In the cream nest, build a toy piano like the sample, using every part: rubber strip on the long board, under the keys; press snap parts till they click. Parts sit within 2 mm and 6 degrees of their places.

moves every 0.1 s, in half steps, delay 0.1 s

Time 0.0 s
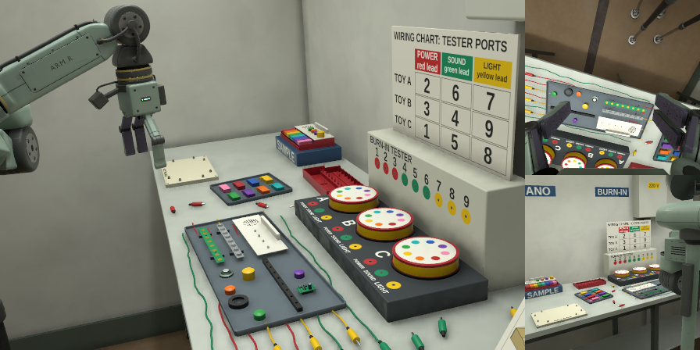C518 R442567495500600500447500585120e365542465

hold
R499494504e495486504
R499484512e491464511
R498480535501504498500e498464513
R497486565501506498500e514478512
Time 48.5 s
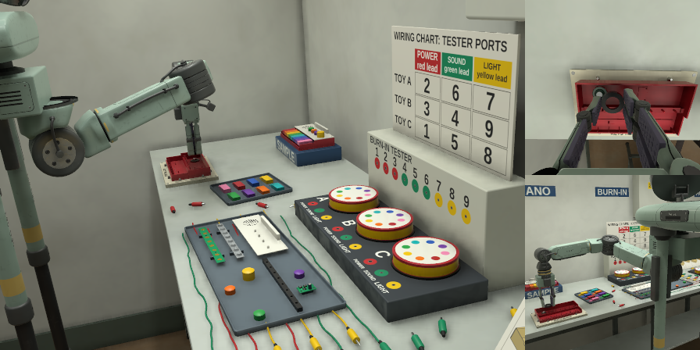C518 R431612684499600499526499404035e449548597

R502508511
R503508502
R503504499
hold
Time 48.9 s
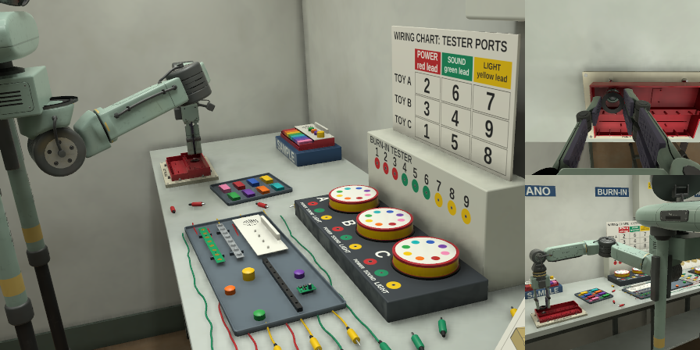C518 R431613687500600500526500403035e448549598

hold
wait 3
R498504499
R498510499
R498520499
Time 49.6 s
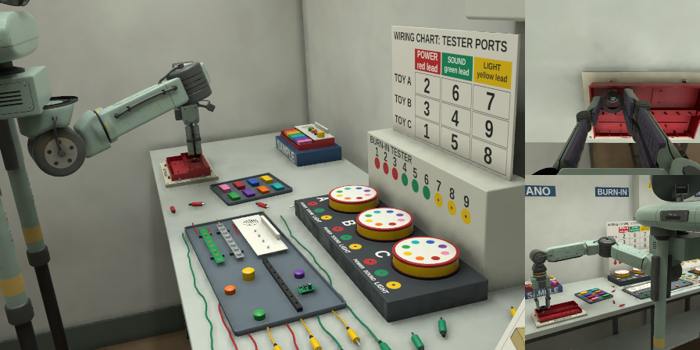C518 R431614686500600500526500403035e449549598

R500524500
R499524502
R499520502
R500516500
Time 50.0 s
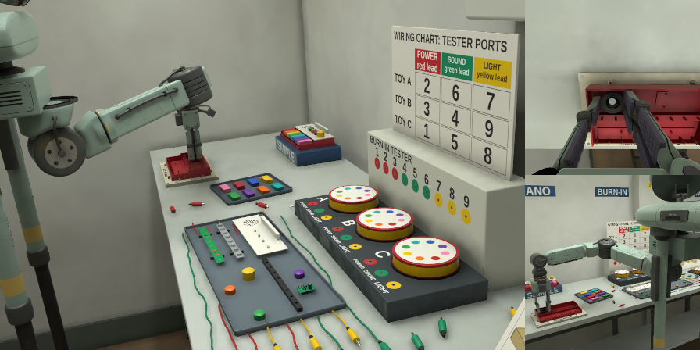C518 R431619687500600500526500403035e449551598

R501514498
R500512500
R500510500
hold
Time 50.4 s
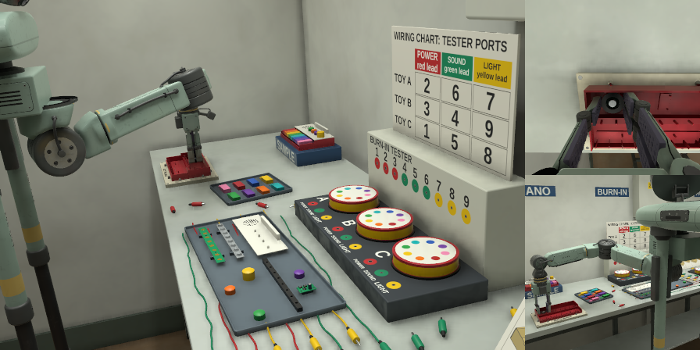C518 R431620686500600500526500403035e449552598

R500510500500500500500
R500506500
R500502500
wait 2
R500502500500500500514
R500502500500500500506
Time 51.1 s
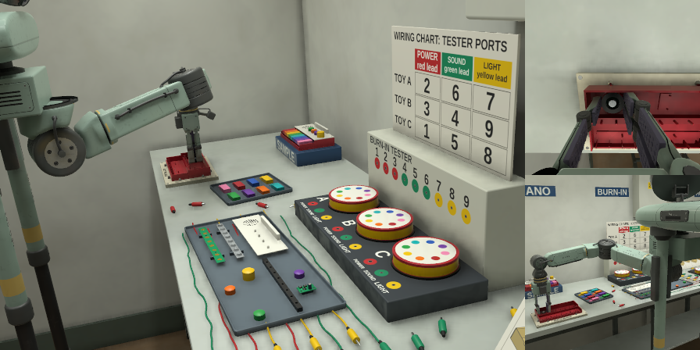C518 R431620686500600500526500403037e449552598

hold
hold
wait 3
R500486500
R500474500
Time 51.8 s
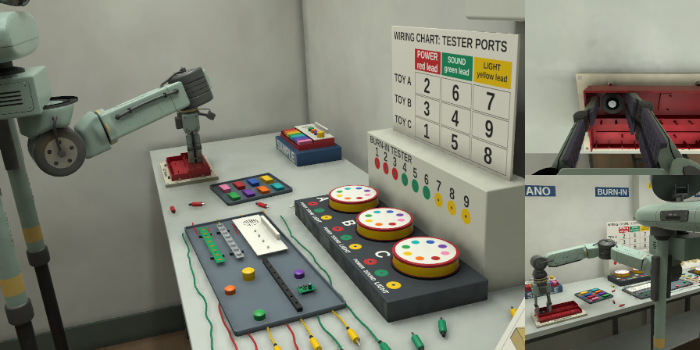C518 R431620686500600500526500403041e449551598

R500462500
R501460498500500500489
R504472491
R509488475
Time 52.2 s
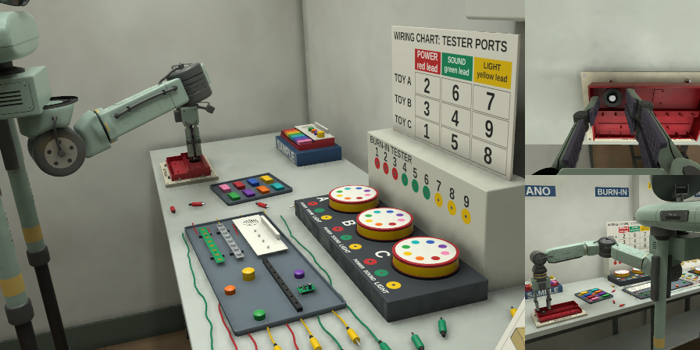C518 R431613686500600500526500403040e449548597

R521500444
R532500416
R540500390500498500500e553490396
R542500379
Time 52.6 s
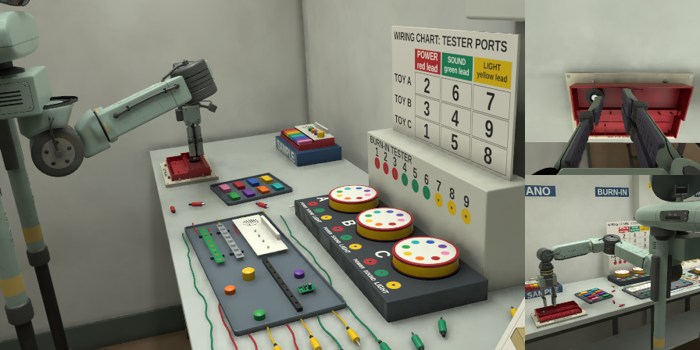C518 R437612670501600501526501404030e457545582

R546500374
R547500372
R546500370
R545500371497498501500
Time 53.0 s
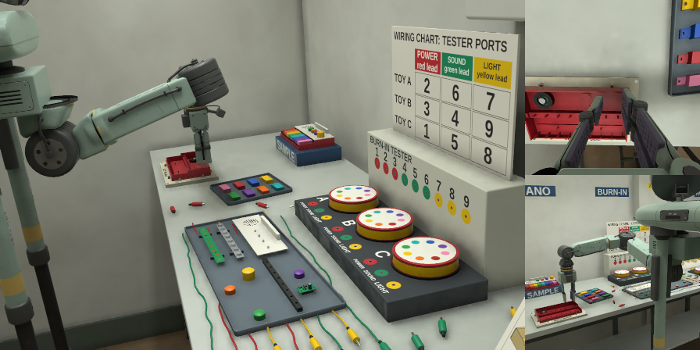C518 R447612644501600501527501404030e464543555

R546500374
R547500372
R546500370e482508368
R546500370499498502500
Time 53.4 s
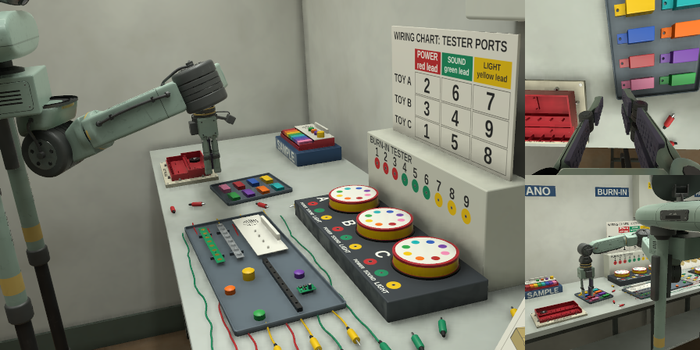C518 R456612618501600501528500404030e462542527

R548502371
R548500371
R548500371
R546500370
